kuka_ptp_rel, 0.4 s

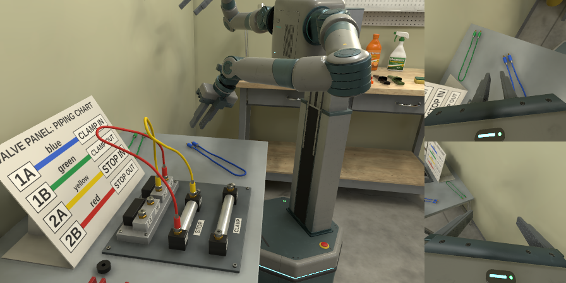R joints 7 82 51 138 -83 94 24, 423 -435 483, 76 14 -64, 30 -94 16, 128. L joints 73 62 -87 127 -115 52 -13, 560 203 129, 37 -43 -82, -93 -21 -31, 28. Torso joints 786. Base. Camera 839 1250 549, -28 -87 -41, -95 30 0

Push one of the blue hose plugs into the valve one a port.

R: PTP_REL {A1 0.00, A2 -0.12, A3 0.03, A4 0.08, A5 -0.04, A6 0.07, A7 0.00}
L: PTP_REL {A1 -6.92, A2 -3.20, A3 0.37, A4 -6.66, A5 7.60, A6 -10.94, A7 1.39}
